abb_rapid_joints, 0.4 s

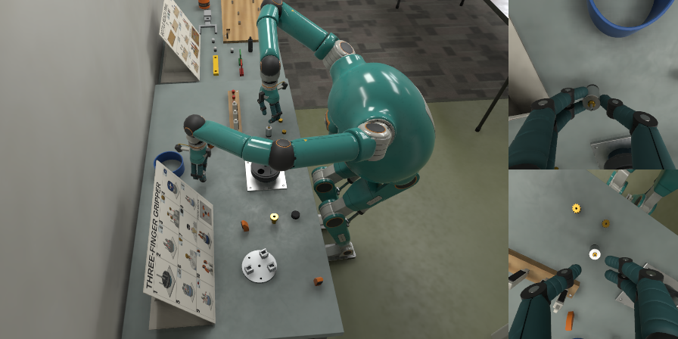R joints 144 62 -94 124 113 -77 -35, 392 -79 111, -1 -1 -100, -54 84 0, 34, tips 0 -26 145, 12 25 147, -12 24 147. L joints 126 48 -89 59 -76 87 -71, 662 159 69, 1 0 -100, -32 -95 0, 15, tips 0 16 145, 12 -16 146, -12 -16 147. Torso joints 332. Base. Camera 557 1068 1153, -6 -64 -77, -100 9 0
T_ROB_R: MoveAbsJ [144.3,61.6,-94.0,123.6,113.1,-77.0,-35.1], vmax, fine, tool0;
T_ROB_R: g_MoveTo 33.5;
T_ROB_R: Set_thumb [0.0,-25.9,145.2];
T_ROB_R: Set_index [11.5,24.9,146.7];
T_ROB_R: Set_middle [-11.5,24.5,146.6];
T_ROB_L: MoveAbsJ [125.8,48.0,-88.9,58.5,-75.8,87.0,-71.4], vmax, fine, tool0;
T_ROB_L: g_MoveTo 15.2;
T_ROB_L: Set_thumb [0.0,16.4,144.8];
T_ROB_L: Set_index [11.5,-15.5,146.2];
T_ROB_L: Set_middle [-11.5,-16.2,146.6];
Set_torso [332.0];
Set_base [0.0,0.0,0.0];

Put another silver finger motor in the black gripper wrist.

T_ROB_R: MoveAbsJ [144.4,61.6,-94.0,123.6,113.1,-77.0,-35.0], vmax, fine, tool0;
T_ROB_R: Set_thumb [0.0,-25.5,145.0];
T_ROB_R: Set_index [11.5,25.0,146.7];
T_ROB_R: Set_middle [-11.5,24.6,146.5];
T_ROB_L: MoveAbsJ [126.3,49.5,-88.8,61.7,-75.7,87.1,-70.3], vmax, fine, tool0;
T_ROB_L: g_MoveTo 0.2;
T_ROB_L: Set_thumb [0.0,-0.4,137.8];
T_ROB_L: Set_index [11.5,-2.5,141.2];
T_ROB_L: Set_middle [-11.5,-2.2,141.6];
Set_base [0.0,-0.2,0.0];
